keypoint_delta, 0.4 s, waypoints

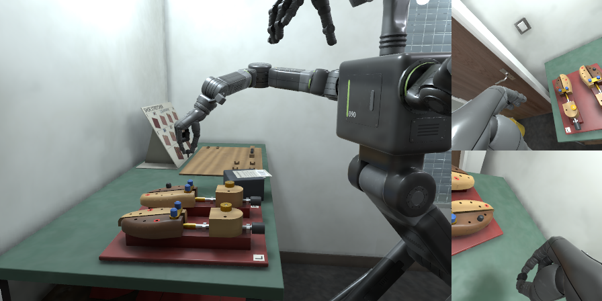R -126 214 966, 1 100 1, -93 1 -37, 3, tips 15 34 125, 16 60 126, 7 44 65, -10 42 58, -22 41 53. L 142 -84 574, 0 100 0, 97 0 26, 96, tips 15 12 123, 21 -106 124, 4 -106 125, -13 -107 122, -28 -104 102. Base. Camera 361, 0 22 98, 100 0 0

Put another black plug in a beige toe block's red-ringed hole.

R439501354494501498503501500t501508498i501492498m500500500r500500500l501500500 L500500499
